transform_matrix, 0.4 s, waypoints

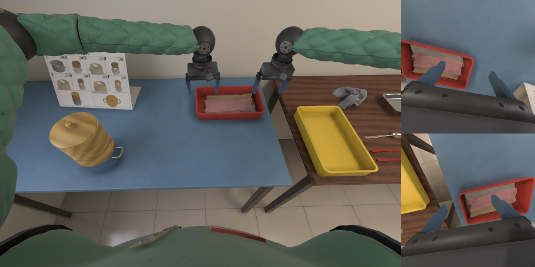R 714 -284 235, 1 4 -100, -4 100 4, 102. L 710 -11 238, 1 -3 -100, -4 100 -3, 102. Base. Head 0 55. Camera 138 -3 752, 57 0 -82, 0 -100 0
right matrix: -0.999 -0.037 0.006 0.714 -0.037 0.999 0.039 -0.284 -0.008 0.039 -0.999 0.235; gripper: 0.102
left matrix: -0.999 -0.042 0.010 0.710 -0.042 0.999 -0.032 -0.011 -0.008 -0.032 -0.999 0.238; gripper: 0.102
base: 0.000 0.000 0.000
head: 0.002 0.959

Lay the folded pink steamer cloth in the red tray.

right matrix: -0.999 -0.037 -0.002 0.642 -0.037 0.999 0.040 -0.283 0.001 0.040 -0.999 0.271; gripper: 0.110
left matrix: -0.999 -0.042 0.000 0.642 -0.042 0.999 -0.031 -0.004 0.001 -0.031 -1.000 0.276; gripper: 0.110
